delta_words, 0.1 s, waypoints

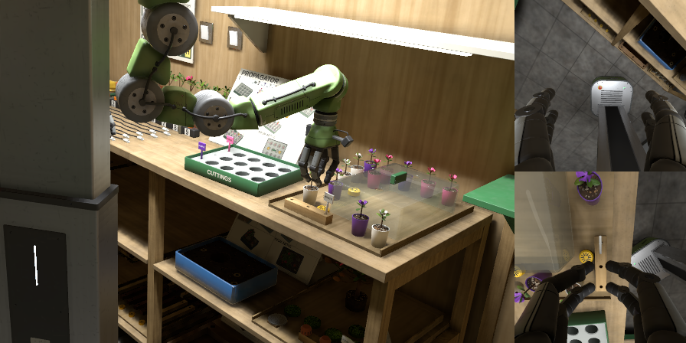R 198 511 1432, 0 100 0, -71 0 -71, 16, tips 18 -16 146, 18 16 146, -18 16 146, -18 -16 146. L -465 485 1642, 0 100 0, 99 0 -16, 126, tips 18 74 147, 18 -74 147, -18 -74 147, -18 74 147. Base. Camera 1473, 3 33 94, 100 -8 0

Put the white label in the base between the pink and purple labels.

R right 17 down 11 near 20 tipaway 0 open 1t500500500i500501500m500500500r500500500 L right 0 B500501500
